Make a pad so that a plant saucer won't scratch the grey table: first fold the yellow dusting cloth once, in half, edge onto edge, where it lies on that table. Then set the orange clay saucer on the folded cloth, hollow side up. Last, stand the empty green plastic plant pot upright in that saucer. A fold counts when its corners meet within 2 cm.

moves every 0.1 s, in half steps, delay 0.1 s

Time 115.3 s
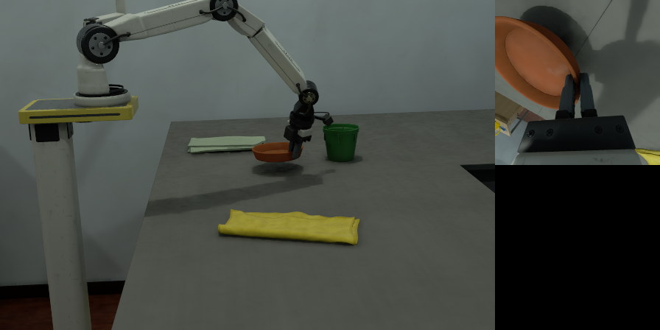C515 R529624736479594526561533428007

R508494386497464497500
R509496387499464497500
R508498384498464499500
R508498384498462499500
R508498384498462499500
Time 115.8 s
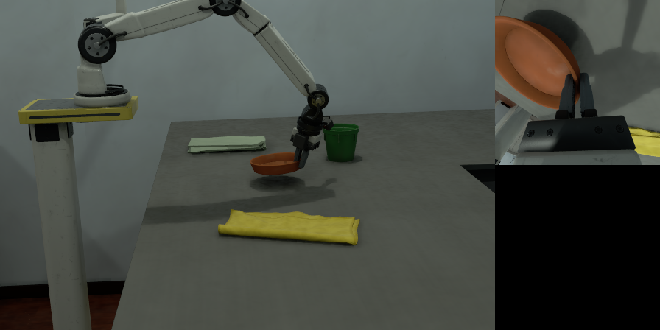C515 R531623703475596514584529454007

R509498387497464501500
R509498387499464502500
R508498384499464504500
R508500384499464504500
R508502386499464504500
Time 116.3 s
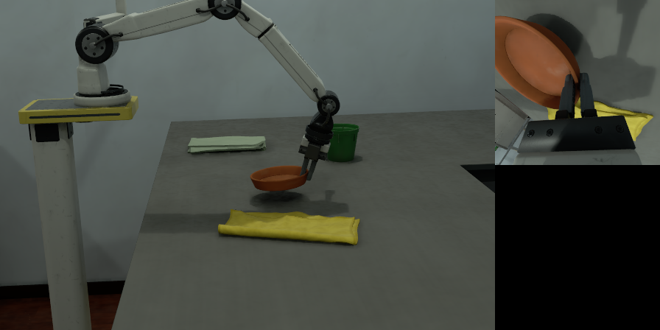C515 R533622673471596504594529485007

R508504386500464506500
R509504387500464506500
R509506387500464506500
R508510393499464508500
R506514403499466508500
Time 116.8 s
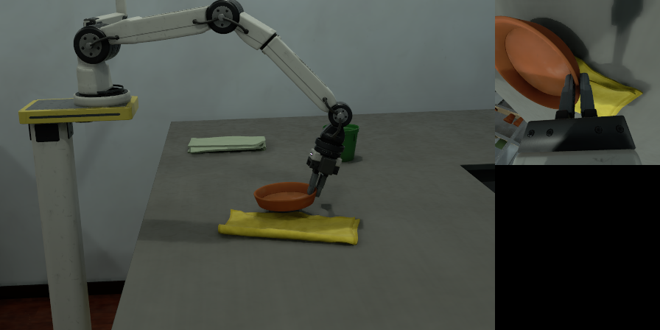C515 R536624643467594494593533516007

R505520436499478504500
R503522467
R501516490
hold
hold
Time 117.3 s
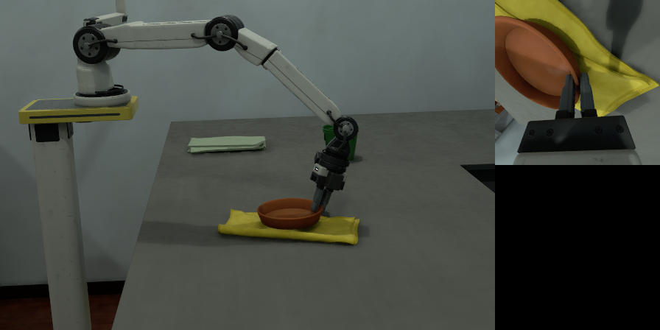C515 R537629631467594489589535528007

R499496502499500502500
hold
R500500500
R500506500
R499510502
R499510502499500502500
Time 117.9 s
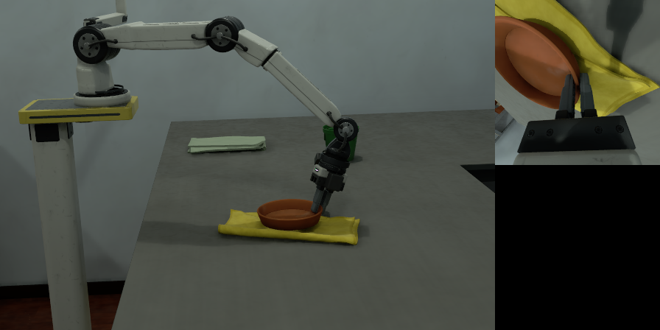C515 R537630631466593489589536528007

R500510500
R500510500
R500510500
R500510500
R500512500
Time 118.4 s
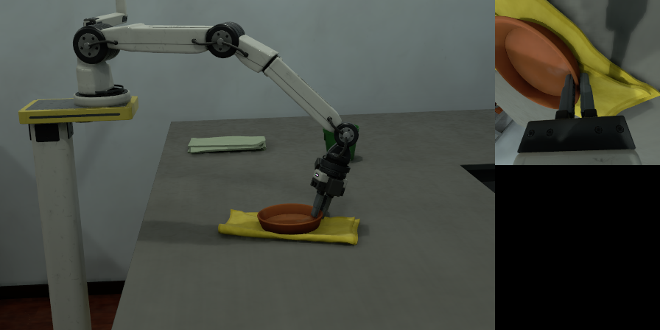C515 R537632631466593489589536528007

R500496500
hold
hold
hold
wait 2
R498500499500500500515
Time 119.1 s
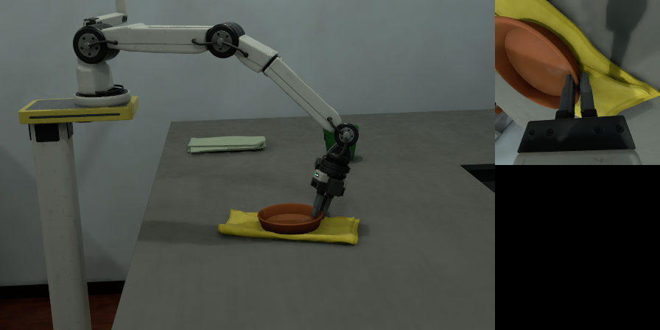C515 R537632631466593489589536528006

hold
R500500500
hold
R501496503
R505482504
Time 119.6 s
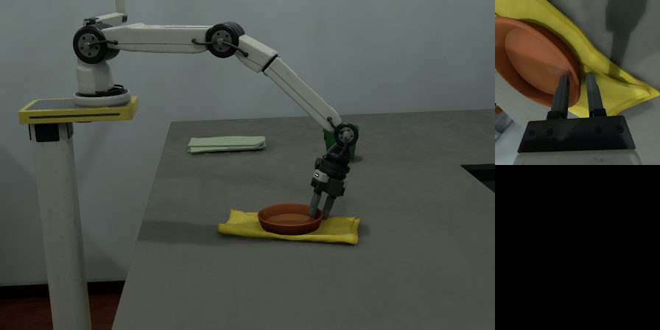C515 R537632631466593489589536528021

R512464508
R518446521501500498500
R520438541504498495503
R517442567505496491500
R512448587508496490500
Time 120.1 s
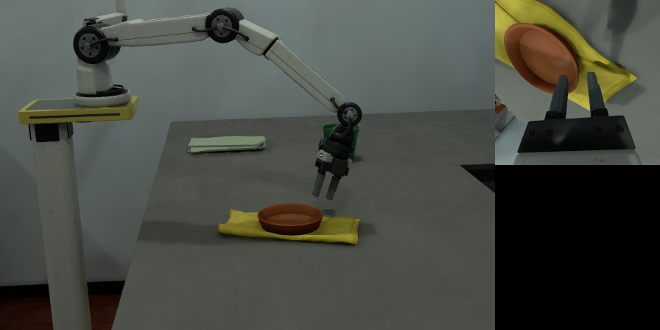C515 R540620638469594490590533530024

R510450594508496488500
R511452597508496488503
R512460601506494487500
R511468603506494487500
R511476603509494486500
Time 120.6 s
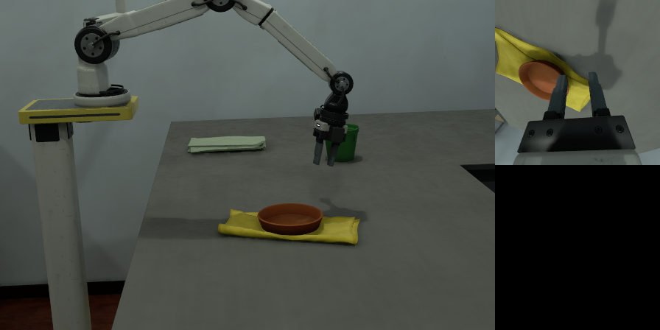C515 R543609663480598495591521536027

R512482606509494486504
R511490608509494486500
R511498608507494486500
R511500608507496486500
R513500608507496486503
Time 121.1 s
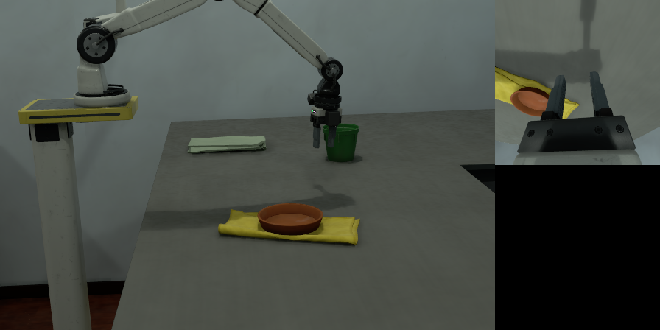C515 R546606691492600501591507542031

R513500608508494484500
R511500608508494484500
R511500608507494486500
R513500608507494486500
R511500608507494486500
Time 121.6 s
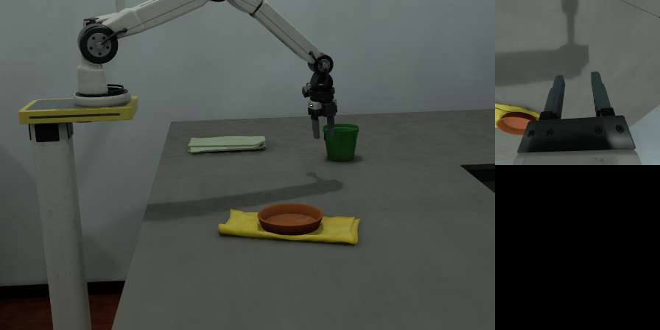C515 R549606720506600507588492546034

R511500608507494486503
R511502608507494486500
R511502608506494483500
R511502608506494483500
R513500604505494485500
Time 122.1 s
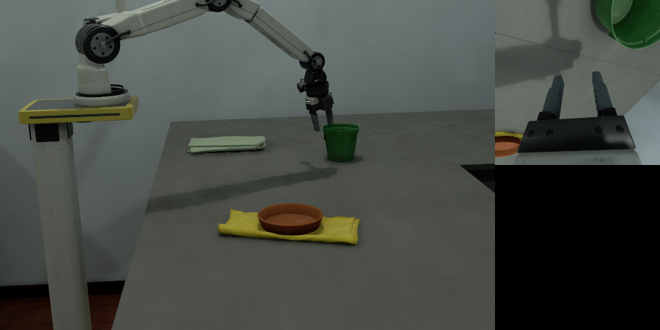C515 R552606748519597513584477550037

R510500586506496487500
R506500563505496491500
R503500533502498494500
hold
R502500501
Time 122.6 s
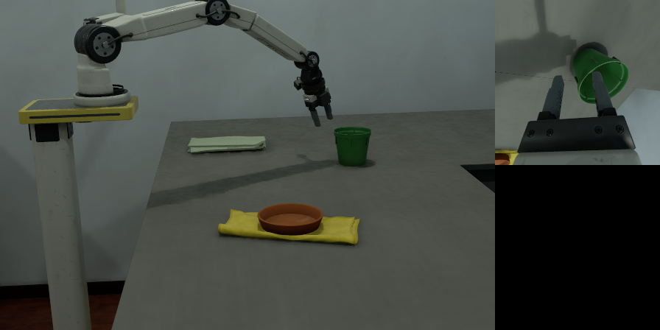C515 R554606765527595517580468551037

R500500500
hold
R508500482
R523500457
R532500439
R532500437
R522500455
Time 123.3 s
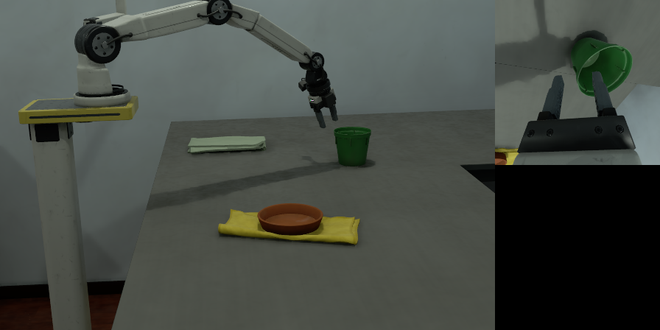C515 R558606758527595517580468551037

R509500480
hold
hold
R509516503
R516532503499500502500
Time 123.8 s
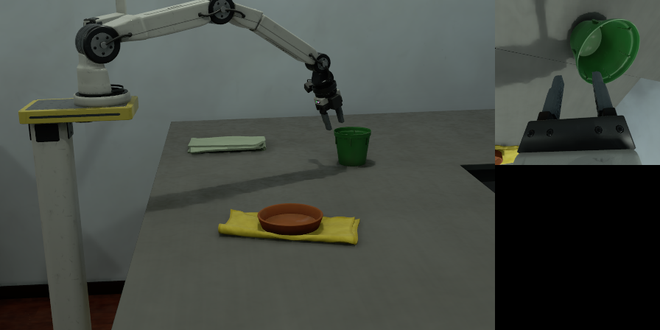C515 R561606752527595517580468551037

R516542503
R515540505
R513540506
R510538508
R506524506
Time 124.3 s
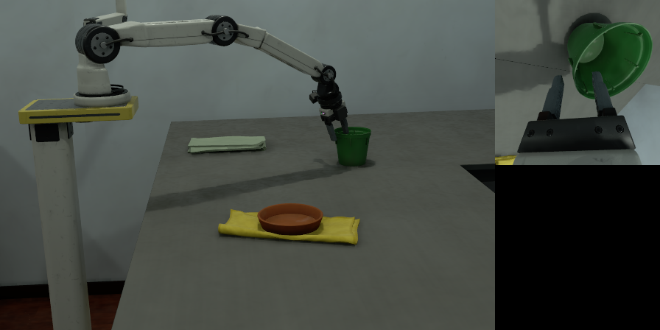C515 R565616753526595517580469551037

hold
hold
hold
R500500500500500500462
hold
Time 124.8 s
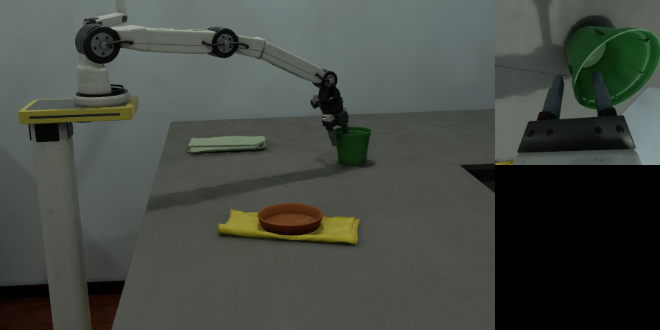C515 R566619754526595517580469551037

hold
hold
hold
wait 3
R501482498
R498464493
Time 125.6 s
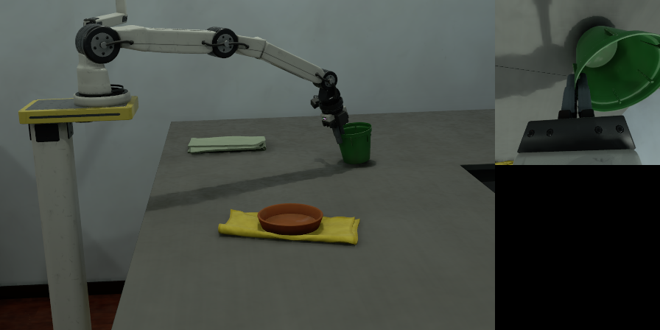C515 R566619754526595517580469551002

R493452478502508501500
R482452460501516504500
R472458440502524507500
R465470422502530507500
R461476410501532509500
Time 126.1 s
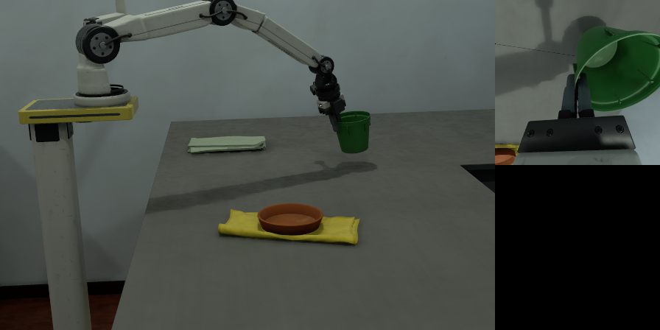C515 R561607744525596515587471540002

R459478405501534511500
R457482405501536509500
R457488405501538509500
R457492403501538509500
R457494403499536508500
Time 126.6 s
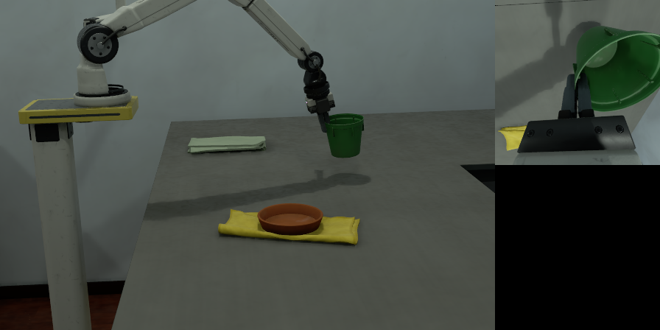C515 R551602719522597509597478509002

R457498403500536506500
R459500403500536506500
R457502403500538506500
R457500403498538506500
R457500403498536506500
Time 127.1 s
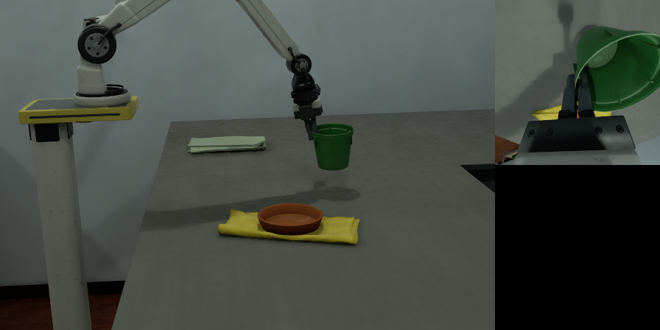C515 R539602693518598502596483476002

R459500403499536504500
R457502405499538504500
R457502405499538504500
R457502403497536503500
R459502403497536503500
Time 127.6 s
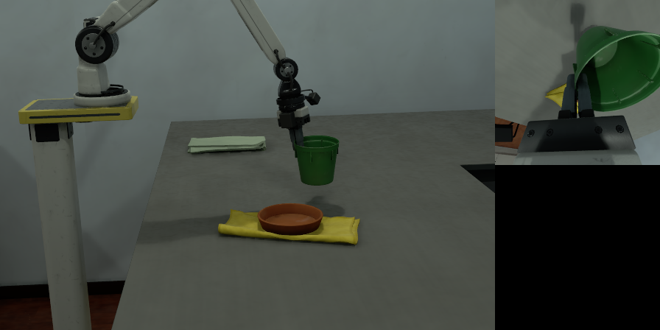C515 R529602670514599496585486449002

R459504403497538503500
R457506403496538501500
R460508408496536501500
R463512417497536501500
R473518438497526501500
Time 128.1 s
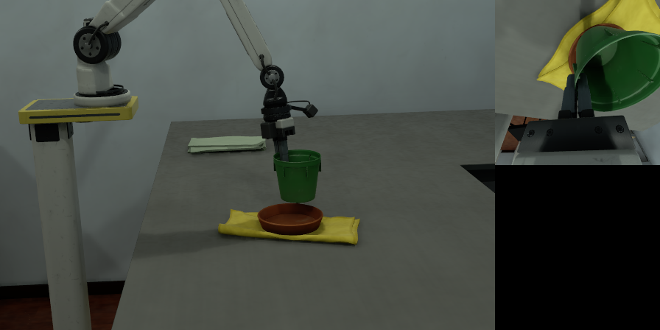C515 R518603645510599489563485424002

R483522464497512501500
R493518485
R498510495500500500500
hold
hold
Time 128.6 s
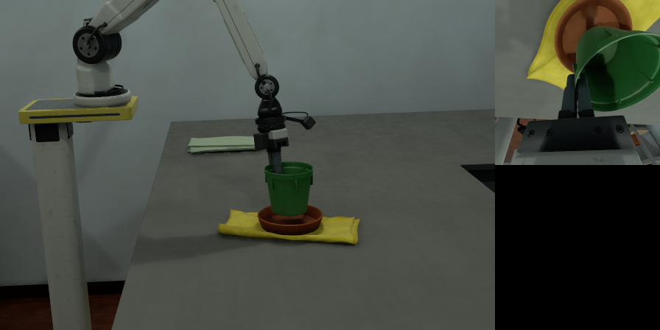C515 R514608636508599487553485417002

hold
R501504503
R501510503
R502512501
R500512500
R500512500
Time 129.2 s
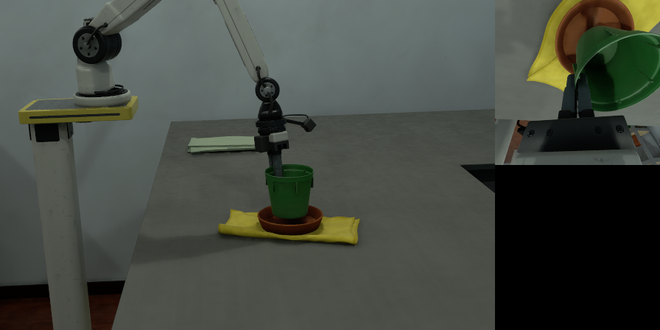C515 R514610636508599487554485417002

R500512500
R500510500
R500512500
R500512500
R500512500
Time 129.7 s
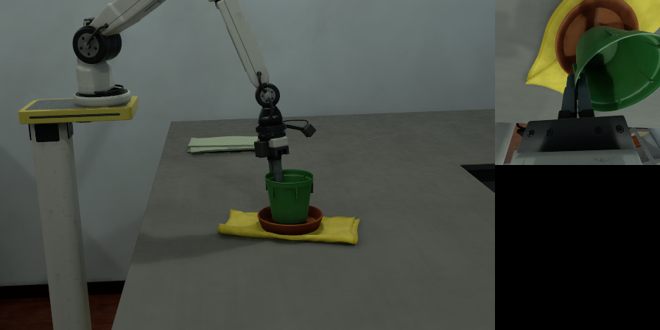C515 R514613636508599487554485417002

R502510501
R500512500
R500512500
R500512500
R500500500
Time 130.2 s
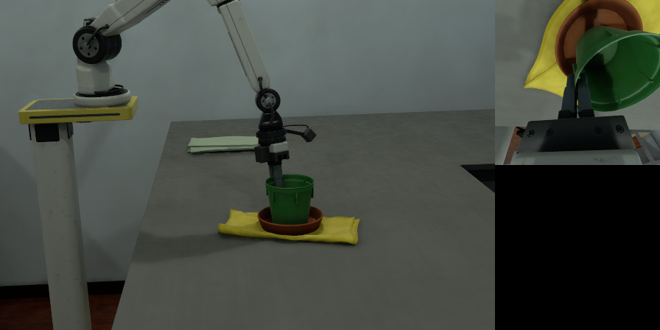C515 R515615636508599487554485417002

hold
hold
hold
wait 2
R500500500500500500524
hold
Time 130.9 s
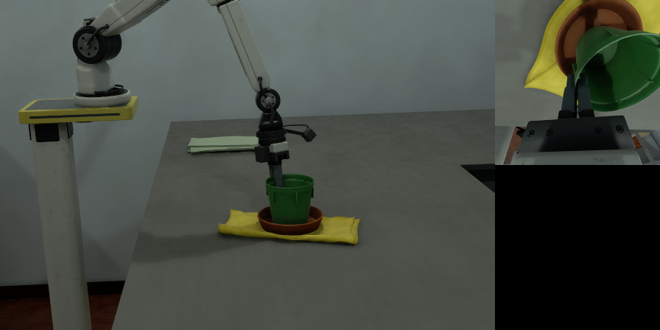C515 R515615636508599487554485417002

hold
hold
R500498500
R497484501
R496468505
R495450507
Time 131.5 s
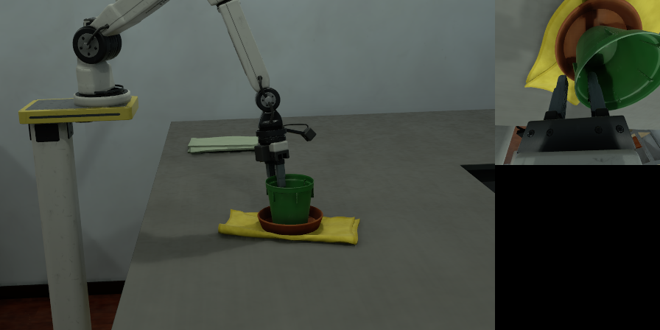C515 R514615636508599487554485417026

R497434508500500500517
R496416505
R499406504500500500527
R499412502
R500428500
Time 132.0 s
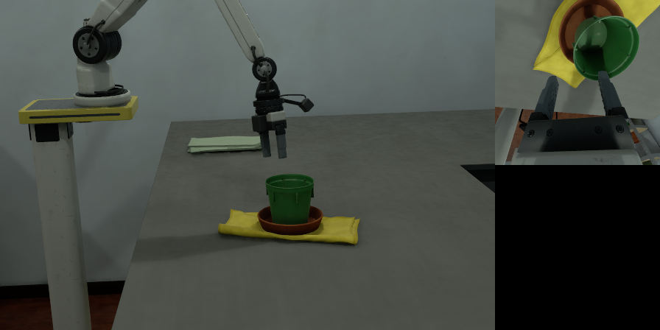C515 R513595638509599487553484417055

R498458499
hold
R500500500
hold
hold
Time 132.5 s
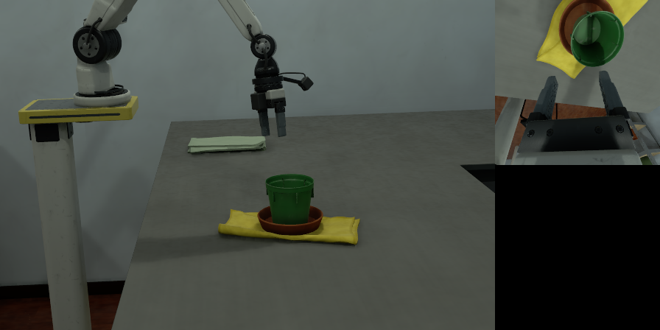C515 R513585638508599487554485417055

hold
hold
hold
hold
hold
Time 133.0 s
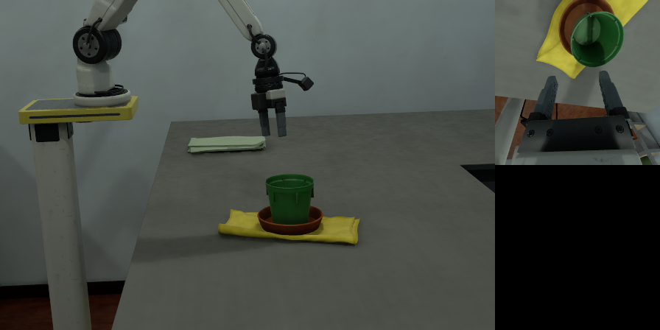C515 R513585638508599487554485417055

done
